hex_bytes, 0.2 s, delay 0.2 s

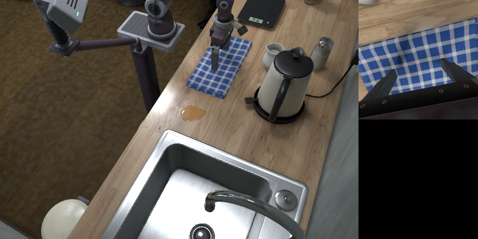R 119 854 841, 0 100 0, -44 0 -90, 110. Camera 1807, -4 84 54, 100 5 0

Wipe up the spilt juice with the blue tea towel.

7FF800854800800800000
